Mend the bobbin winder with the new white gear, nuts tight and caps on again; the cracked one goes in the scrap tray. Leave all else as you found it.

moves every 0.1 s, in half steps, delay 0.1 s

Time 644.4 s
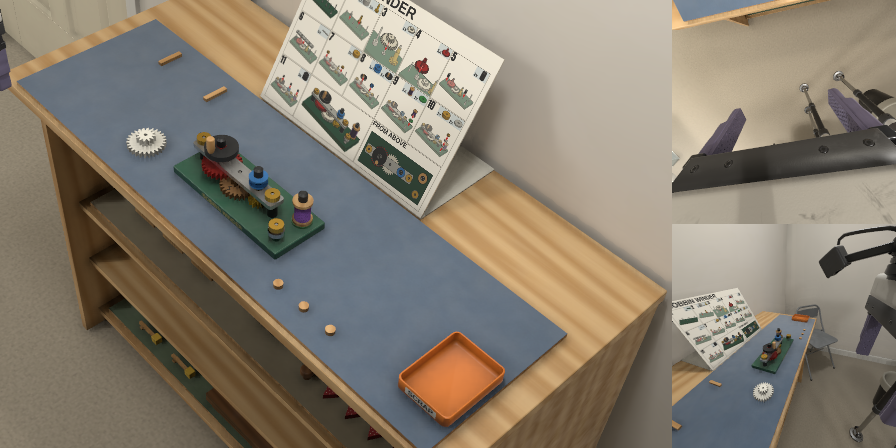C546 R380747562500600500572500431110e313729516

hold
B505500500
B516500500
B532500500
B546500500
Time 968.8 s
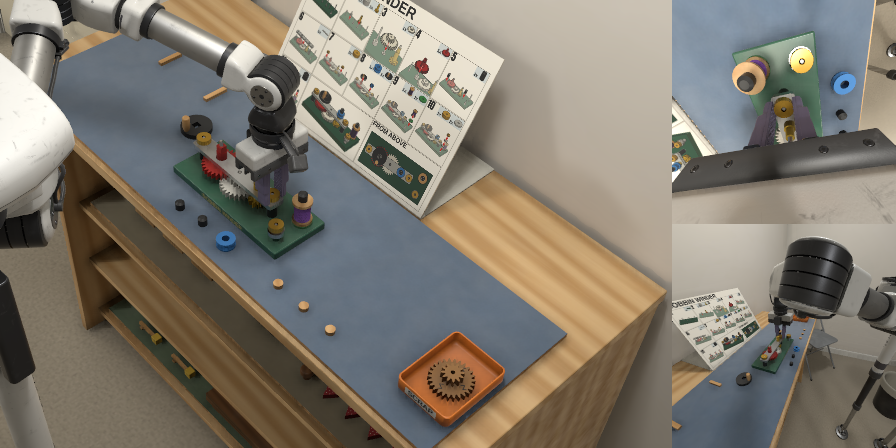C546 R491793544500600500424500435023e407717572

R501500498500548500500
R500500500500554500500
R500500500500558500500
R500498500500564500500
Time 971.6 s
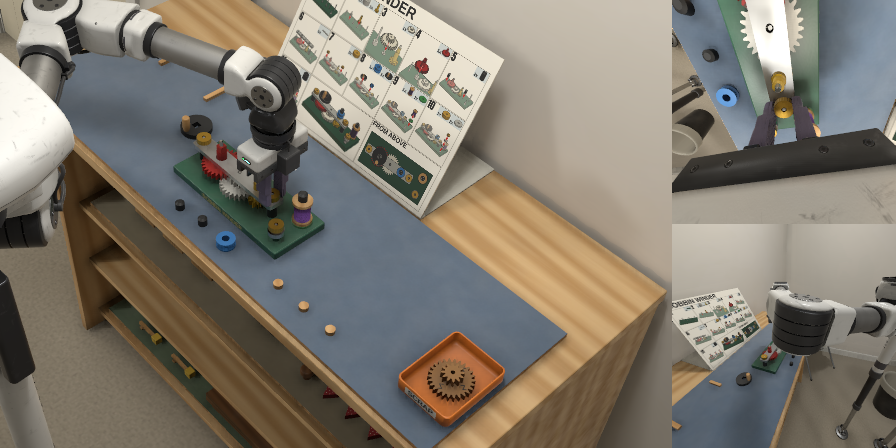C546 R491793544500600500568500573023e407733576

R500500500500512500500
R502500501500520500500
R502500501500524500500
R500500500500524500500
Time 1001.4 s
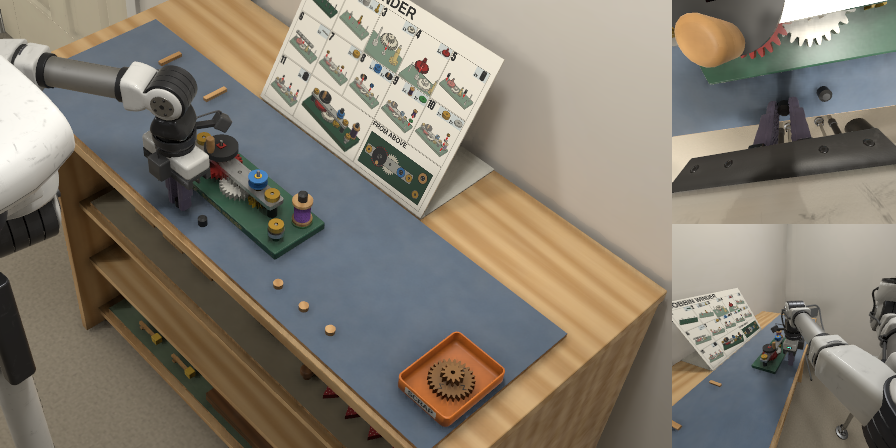C546 R453802549500600500572500431015e364749565

R500446500
R500436500
R499430502e504470501
R500430503
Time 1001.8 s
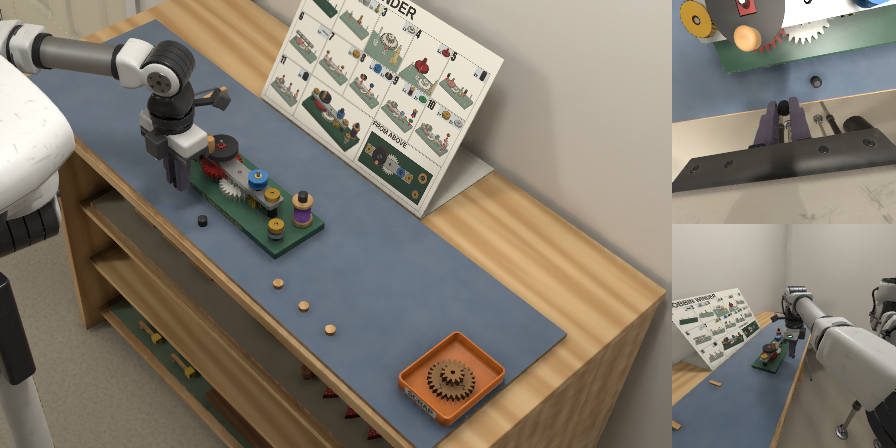C546 R453790549500600500572500431015e364743565

R510434510e508438499
R520442519e516428500
R533458535
R542478547
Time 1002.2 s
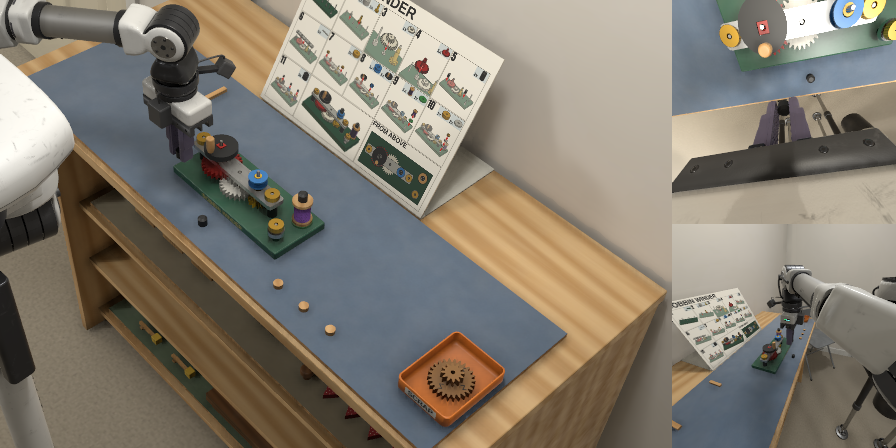C546 R456777552500600500572500431015e366731565

R544492551
R542498550
R539500544
R532502539
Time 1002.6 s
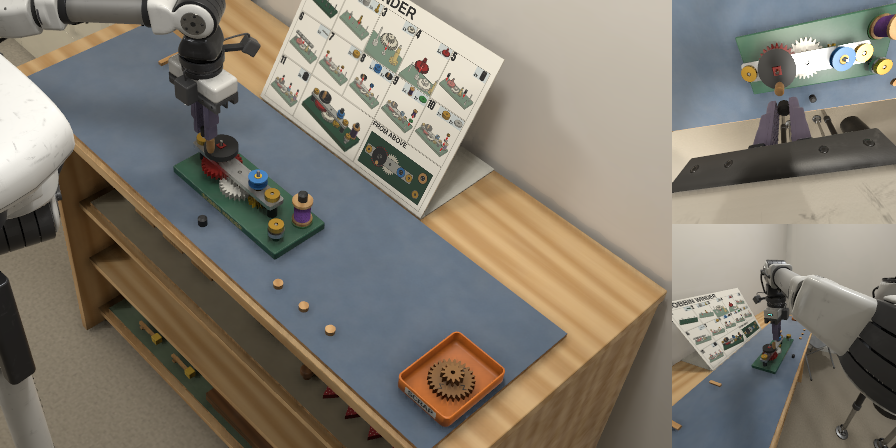C546 R465775563500600499572500431015e375729569

R521512528
R513524516
R505528507
R502526501
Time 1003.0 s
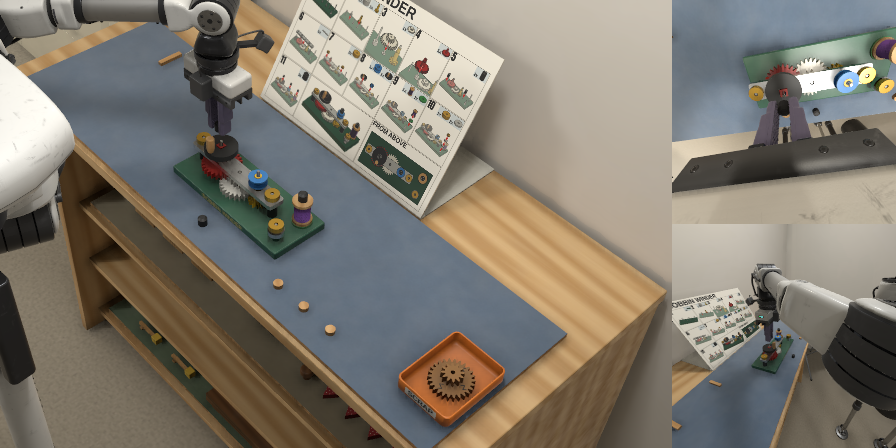C546 R469778568500600500572500431015e379731571

R500522500
R500516500
R500510500
hold
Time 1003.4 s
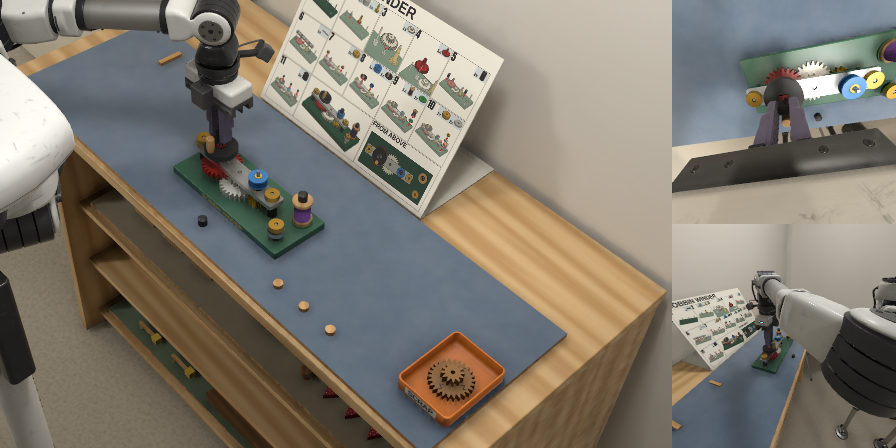C546 R469782568500600500572500431015e379733571

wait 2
R500502500
R502504501
R500506500
hold
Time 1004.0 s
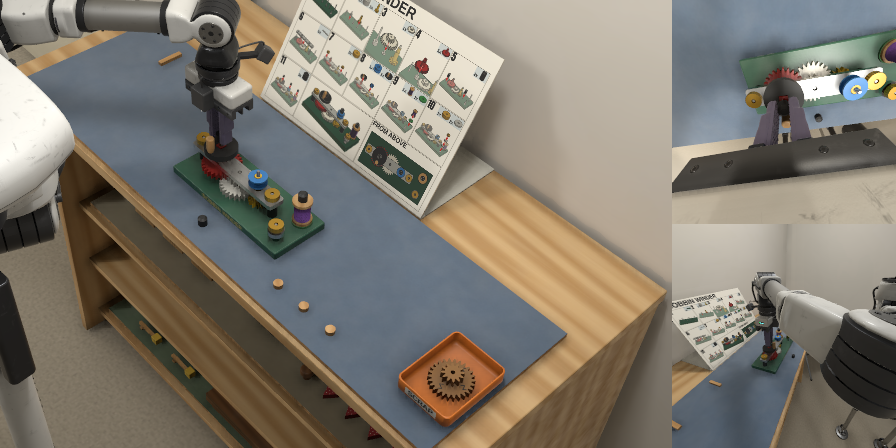C546 R469783568500600500572500431015e379733571

R498506499
R500506500
R501506498
R501508498
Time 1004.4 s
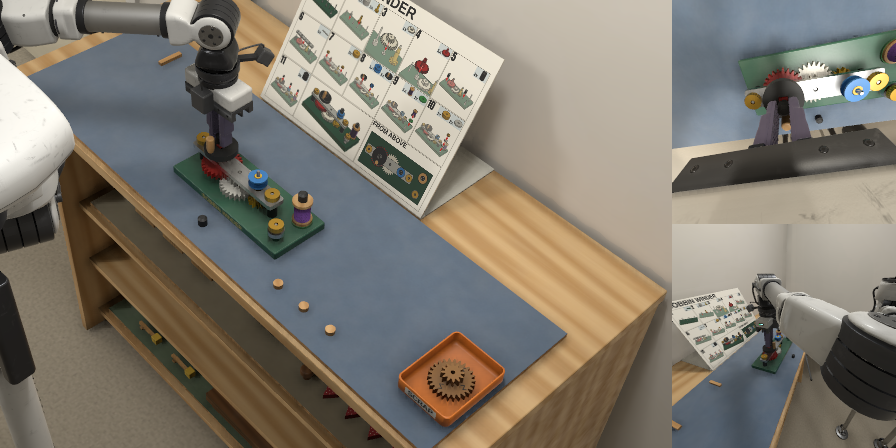C546 R469784568500600500572500431015e379734571

R500508500
R500506500
R500506500
hold
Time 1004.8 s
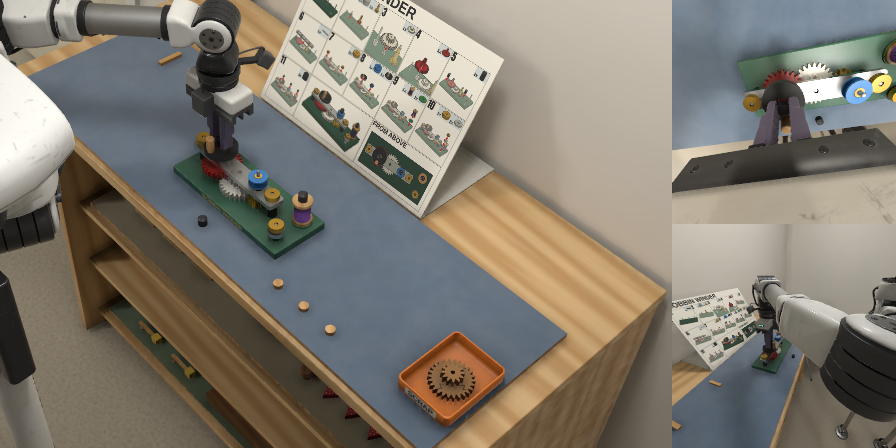C546 R469785568500600500572500431015e379735571

R500504500
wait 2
R500506500
R500510500
hold
R500512500
hold
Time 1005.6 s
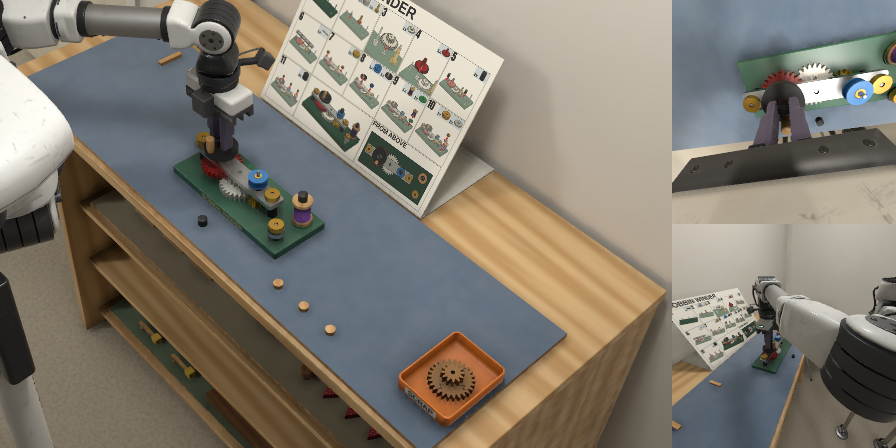C546 R469786568501600500572500431015e379735571

hold
R500508500
R500504500
R500500500
R500498500
R500496500
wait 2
R498498499500500500515
R498500499500500500514
hold
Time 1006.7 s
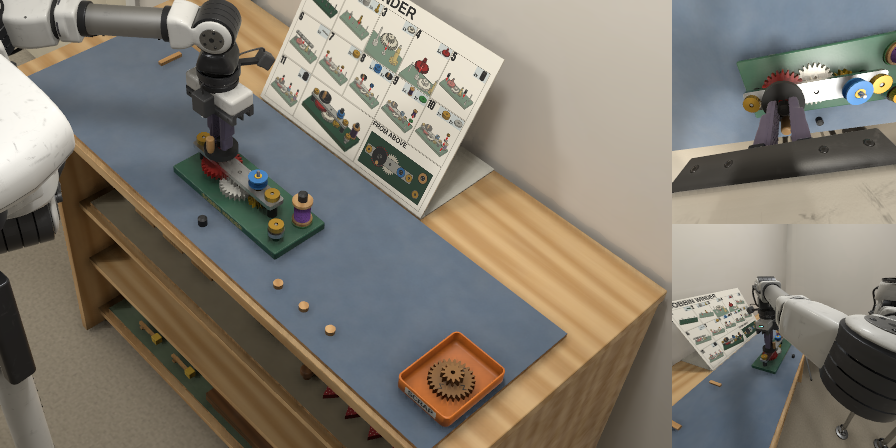C546 R469786568500600500572500431015e379735571

hold
hold
hold
hold
R500488500
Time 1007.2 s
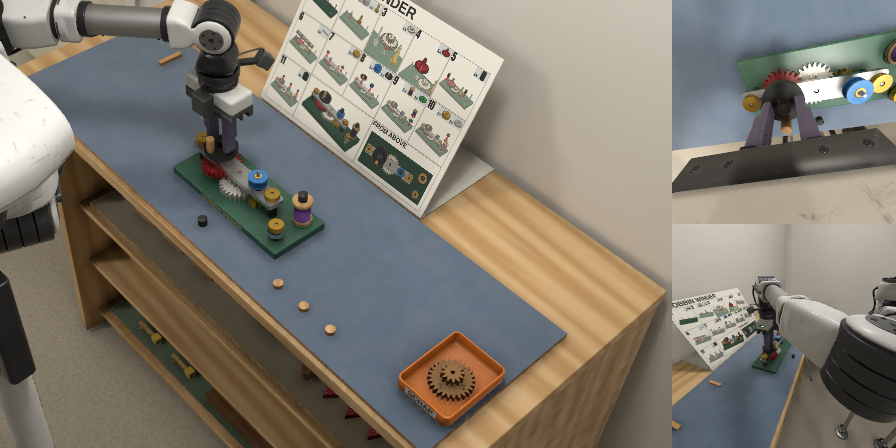C546 R469786568500600500572500431029e379735571

R498476499
R498462499
R499454494
R496460476
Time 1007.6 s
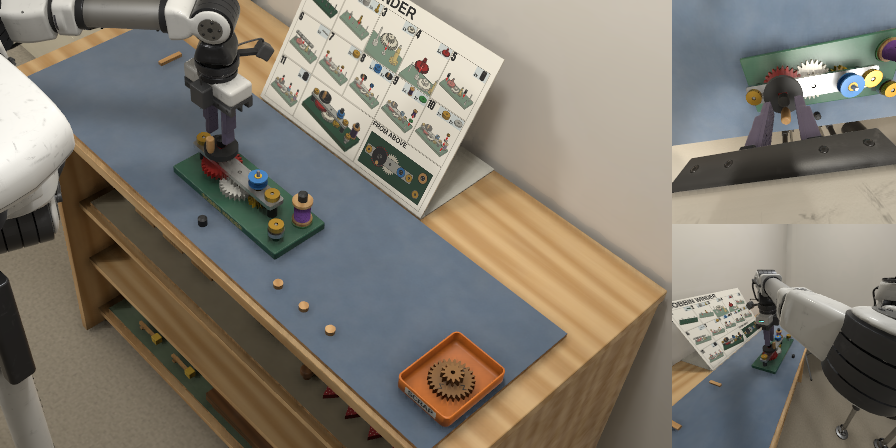C546 R469780568500600500572500431029e379732571

R491474451
R483492435
R480504430
R481512425
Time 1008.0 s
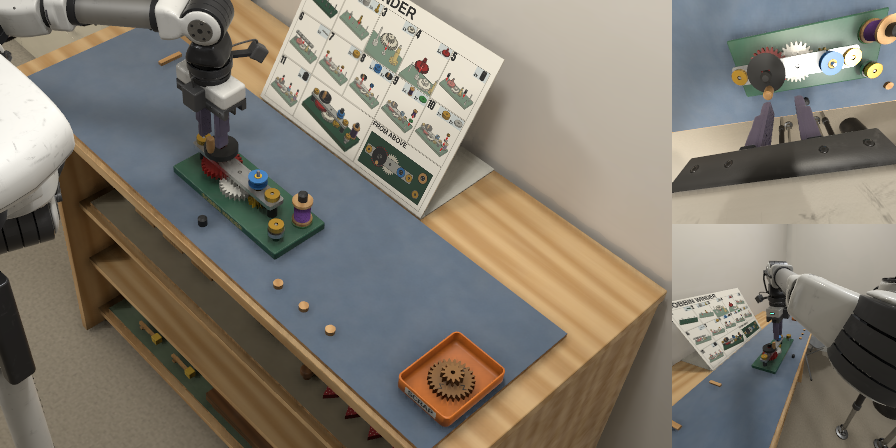C546 R467775557500600500572500431029e378729570

R487518425
R489534437
R491552454
R495562475
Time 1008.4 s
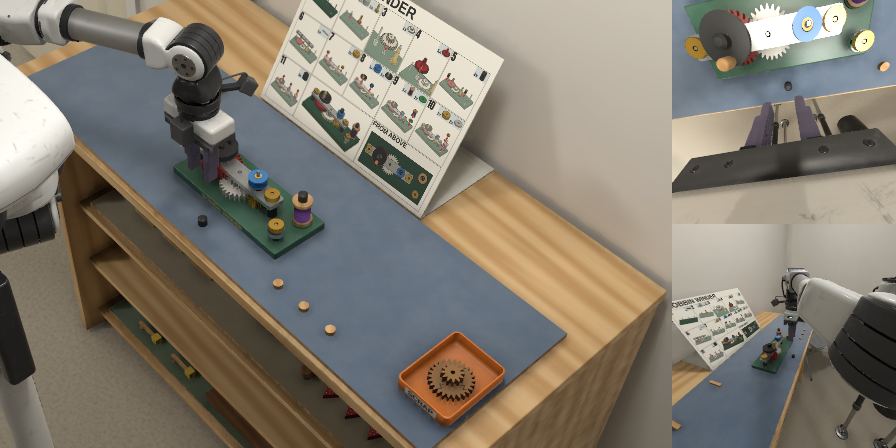C546 R464781543500600500572500431029e378729570

R498562493
R500558500
R500552503
R502546501
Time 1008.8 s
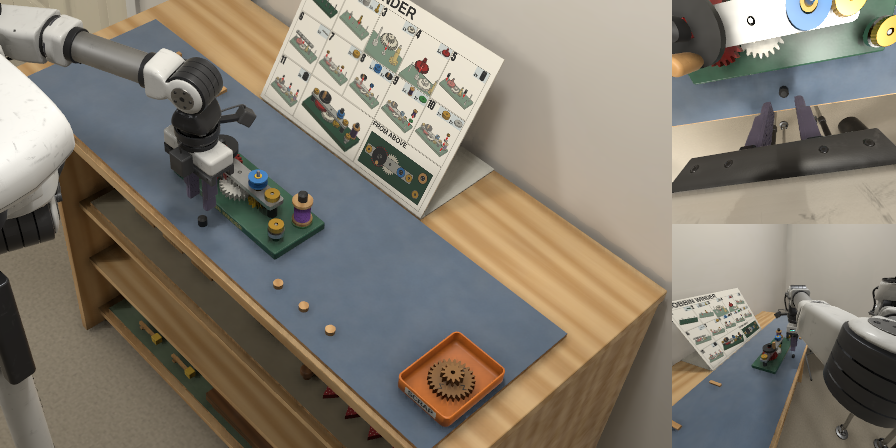C546 R463794541500600500572500431029e378735571

R503540503
R503534503
R500528503
R500522500
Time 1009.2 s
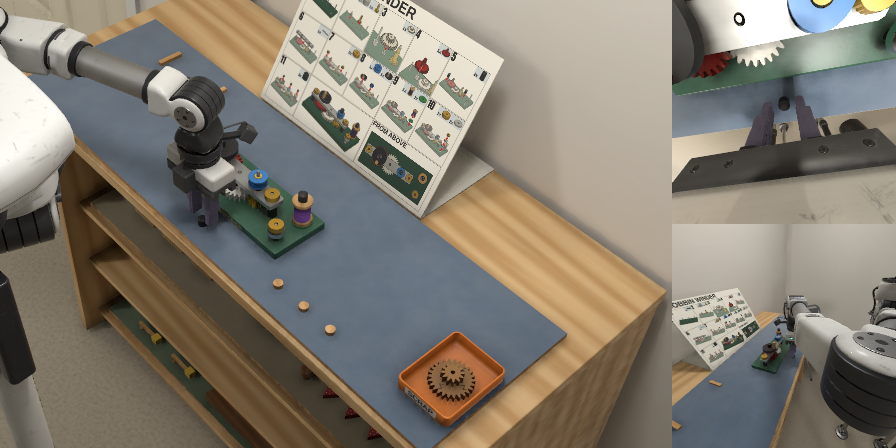C546 R464802541500600500572500431029e378739571

R498516499
R498508499
R500504500
hold
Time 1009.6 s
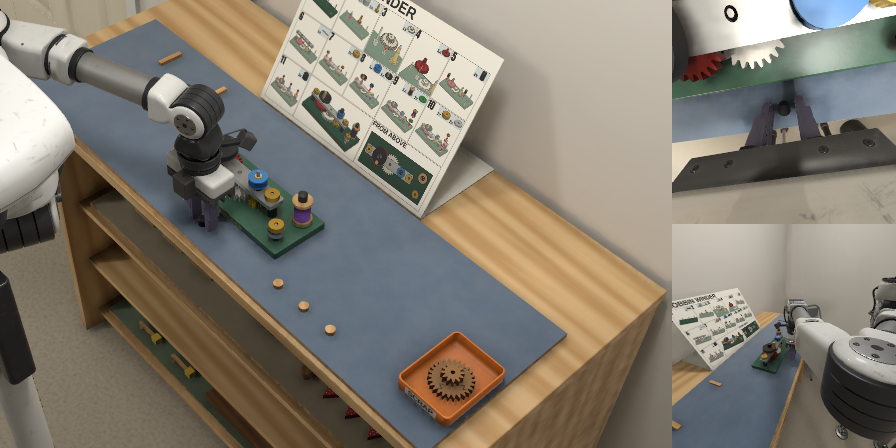C546 R464805541500600500572500431029e378741571

hold
R500500500500500500496
hold
R498500499500500500492
R497500497
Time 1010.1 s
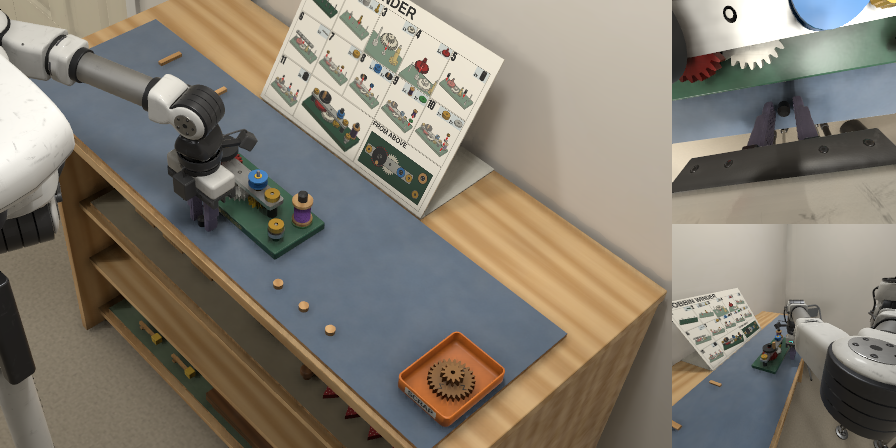C546 R464805541500600500572500431021e378741572

R497500497
hold
hold
R500500500500500500492
